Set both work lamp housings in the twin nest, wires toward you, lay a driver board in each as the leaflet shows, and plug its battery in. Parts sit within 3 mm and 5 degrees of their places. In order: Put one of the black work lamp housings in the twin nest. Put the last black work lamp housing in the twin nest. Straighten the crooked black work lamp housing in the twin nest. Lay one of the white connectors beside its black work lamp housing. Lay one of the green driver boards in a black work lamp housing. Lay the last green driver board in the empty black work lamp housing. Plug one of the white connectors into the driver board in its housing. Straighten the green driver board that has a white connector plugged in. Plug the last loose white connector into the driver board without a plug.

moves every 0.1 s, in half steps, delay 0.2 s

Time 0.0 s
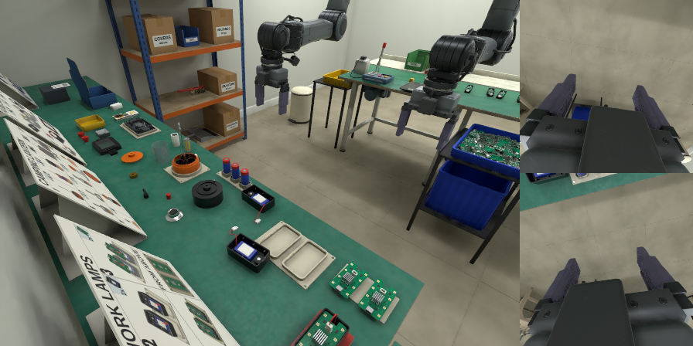C536 R508589462499600499429500571094e563536533 L606589410497600499430499572094e670543472

hold
B503501497
B511502490
B521504480
B531506470
B540508461
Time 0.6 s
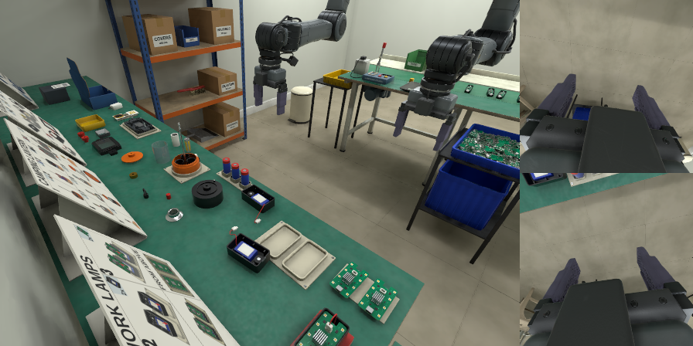C536 R504589463499600499432500573094e561536531 L600589407497600499433499574094e666543467

B549509454
B555510448
B560511443
B563511440
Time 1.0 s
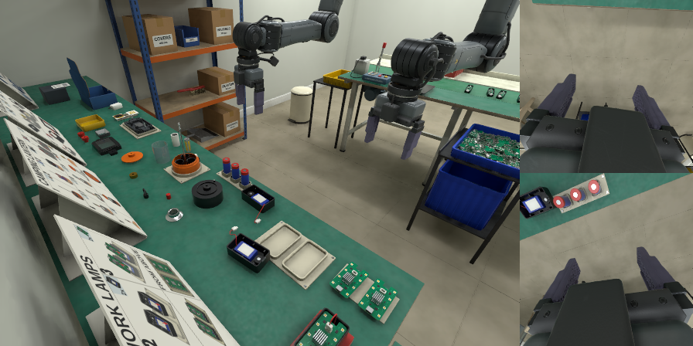C536 R484589464499600499443500582094e550536524 L572589395497600499444499583094e645543446

B564511439
B563511439
B561510441
B557509445
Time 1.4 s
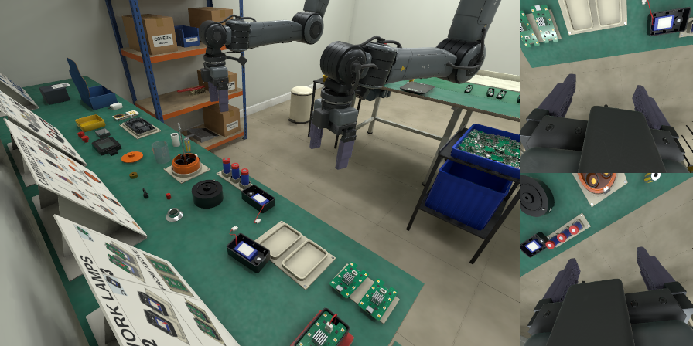C536 R457588471498600499459500591094e535536517 L531589386497600500460499592094e613543423

B551509451
B544508458
B536507465
B526506474
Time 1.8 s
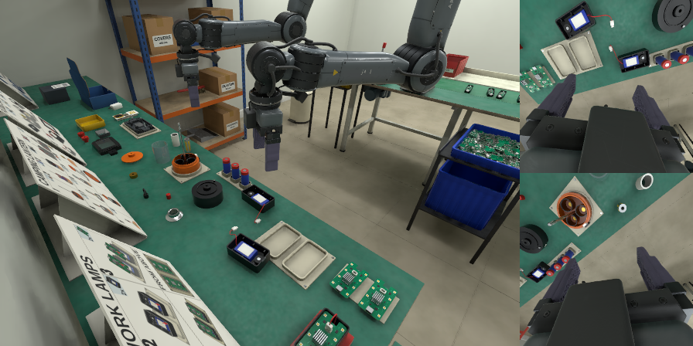C536 R437588480498600499474500596094e521536514 L497589385497600500475499597094e583543409

B516504484
hold
hold
hold
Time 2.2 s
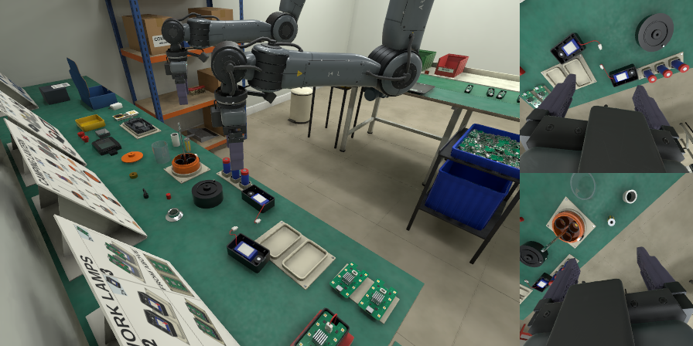C536 R430588484498600500479500598094e516536513 L484589386497600501480499598094e573543405

hold
hold
hold
hold
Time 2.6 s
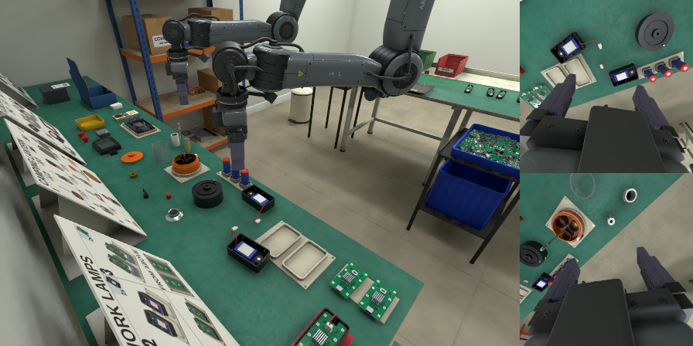C536 R431589484499600500479500598094e516536514 L485589386497600501480499598094e573543405

R500504500 L500504500
R500518500e500518500 L500516500e500518500
R500530500e500532500 L500530500e500532500
R502532500e500536500 L502532500e500536500
R500520500e500524500 L500522500e500524500
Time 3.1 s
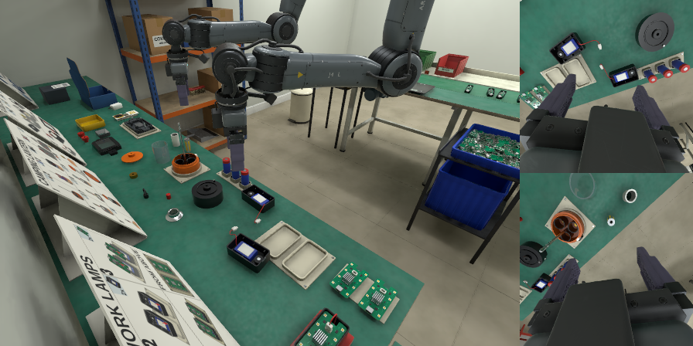C536 R431592484499600500479500598094e516540514 L485592386497600501480499598094e573547405

hold
hold
hold
hold
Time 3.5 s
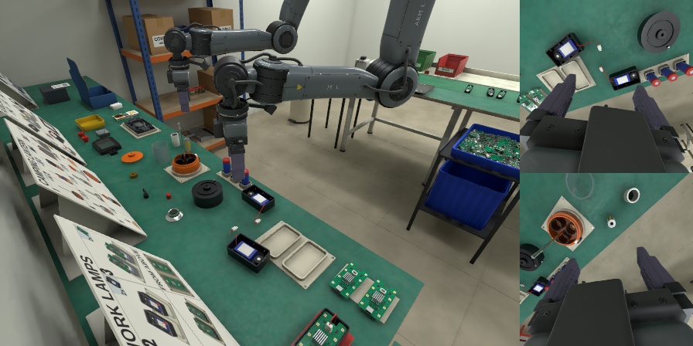C536 R431595484498600500479500598094e516543514 L485595386497600501480499598094e573550405

hold
L506504512500518500486
L513510528500538500500
L522528545500556500500
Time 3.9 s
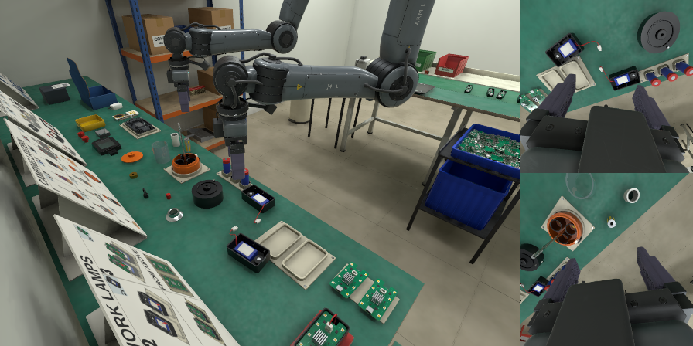C536 R431595484498600500479500598094e516543514 L486596387497600501486499599094e574550405

L526544555500572500500
L532564557500576500500
L532580557500572500500
L528590551502564500500
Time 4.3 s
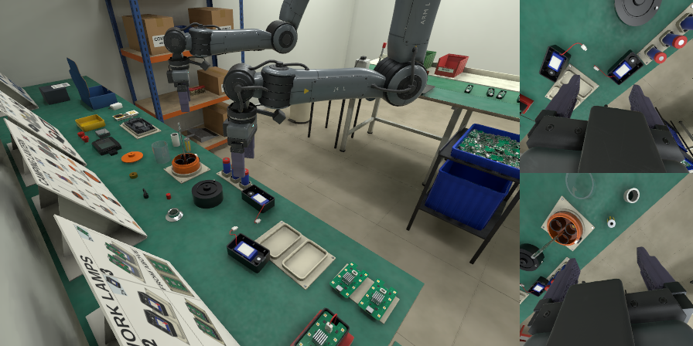C536 R431595484499600500479500598094e516543514 L491605398498600502536499593080e581549405

L520592545502552500500
L513578534500534500500
L511558522500518500500
L504530512
